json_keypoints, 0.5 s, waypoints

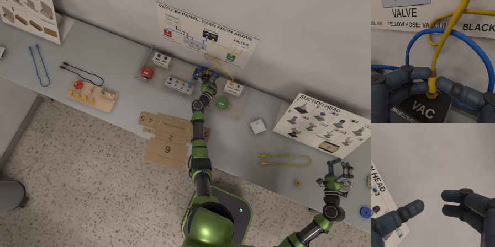R 534 -248 325, 84 16 51, -46 -29 84, 22, tips 0 -20 129, 12 19 131, -12 19 131. L 792 483 89, 88 47 -5, 47 -88 -5, 6, tips 0 12 127, 12 -11 130, -12 -12 131. Base. Camera 169 347 1438, 21 9 -97, 40 -91 0
{"right": {"points": [432.9, -267.2, 263.9, 543.8, -241.9, 307.6, 524.4, -254.3, 343.3], "thumb": [0.0, -20.4, 129.1], "index": [11.5, 19.2, 130.8], "middle": [-11.5, 19.0, 130.9]}, "left": {"points": [686.4, 426.8, 95.3, 798.1, 472.0, 88.7, 786.0, 494.8, 90.1], "thumb": [0.0, 11.5, 127.4], "index": [11.5, -11.0, 129.9], "middle": [-11.5, -12.0, 130.5]}, "base": [0.0, 0.0, 0.000]}

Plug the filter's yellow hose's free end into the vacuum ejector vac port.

{"right": {"points": [433.1, -267.2, 263.7, 544.1, -241.9, 307.4, 524.7, -254.2, 343.1], "thumb": [0.0, -20.8, 129.6], "index": [11.5, 19.1, 130.8], "middle": [-11.5, 18.9, 131.0]}, "left": {"points": [687.3, 427.0, 91.8, 797.6, 474.8, 85.0, 788.2, 492.5, 86.1], "thumb": [0.0, 5.2, 124.2], "index": [11.5, -4.6, 126.8], "middle": [-11.5, -5.6, 126.9]}}
